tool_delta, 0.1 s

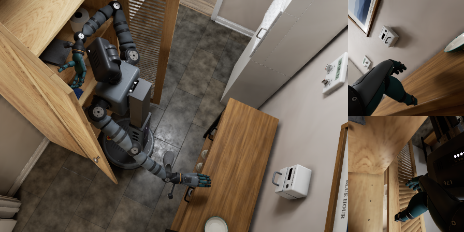R -376 1173 652, -42 -19 -89, 45 80 -39, 88, tips 15 -5 124, 21 99 126, 4 98 125, -12 99 122, -28 99 105. L 368 1522 202, 73 68 2, -68 72 16, 88, tips 15 4 125, 21 -99 126, 4 -98 125, -12 -99 122, -28 -99 105. Camera 2402, 12 92 38, 99 -13 0

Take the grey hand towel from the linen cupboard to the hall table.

R504488509510508512501t500500500i500500500m500500500r500500500l500501500 L500500500500500500499t500500500i500501500m500500500r500499500l500499500
